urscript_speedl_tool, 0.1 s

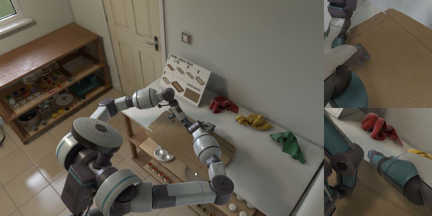R 218 1491 1192, 5 100 5, 69 -6 72, 0, tips 83 118 99, 33 100 129, 6 105 138. L 43 1455 1270, 0 100 1, -72 -1 70, 119, tips 22 45 130, 30 -160 131, 6 -160 132. Base. Camera 2293, -4 71 71, 100 6 0

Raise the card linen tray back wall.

speedl(in_tool([0.000, 0.000, 0.000, 0.00, 0.00, 0.00]), a=5) # right
rq_move(255) # right
set_thumb([0.000, 0.000, 0.000]) # right
set_index([0.000, 0.000, 0.000]) # right
set_middle([0.000, 0.000, 0.000]) # right
speedl(in_tool([0.009, -0.004, 0.038, 0.00, 0.00, 0.00]), a=5) # left
rq_move(0) # left
set_thumb([0.000, 0.000, 0.000]) # left
set_index([0.000, 0.000, 0.000]) # left
set_middle([0.000, 0.000, 0.000]) # left
set_base([0.000, 0.000, 0.00])
